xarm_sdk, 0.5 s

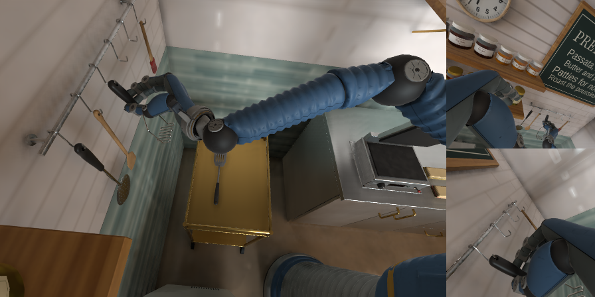R 1045 -552 1494, 92 -1 -39, -1 -100 1, 17, tips 26 52 198, 41 96 199, 11 95 199, -19 69 90. L 590 71 2010, 10 -84 -53, -99 -15 5, 154, tips 26 17 196, 37 -167 199, 7 -168 200, -22 -169 194. Camera 786 -145 1974, -3 -50 -86, -99 -8 8
right.set_servo_cartesian([1045.4, -552.2, 1494.4, 178.4, -67.0, 1.1])
right.set_gripper_position(94)
right.move_thumb(25.8, 52.2, 197.7)
right.move_index(41.1, 95.5, 199.4)
right.move_middle(11.3, 94.5, 199.3)
right.move_ring(-18.7, 68.6, 90.2)
left.set_servo_cartesian([590.5, 71.4, 2009.8, 174.8, -57.6, -76.8])
left.set_gripper_position(850)
left.move_thumb(26.4, 17.3, 196.4)
left.move_index(37.1, -167.0, 198.5)
left.move_middle(7.0, -167.6, 199.6)
left.move_ring(-22.1, -168.6, 193.7)

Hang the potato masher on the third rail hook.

right.set_servo_cartesian([1064.4, -551.7, 1486.9, 177.8, -79.3, 1.7])
right.set_gripper_position(13)
right.move_thumb(30.8, 78.3, 189.2)
right.move_index(39.5, 82.1, 194.8)
right.move_middle(10.3, 81.7, 193.3)
right.move_ring(-18.6, 67.9, 90.7)
left.set_servo_cartesian([591.0, 71.7, 2009.6, 174.8, -57.7, -76.8])
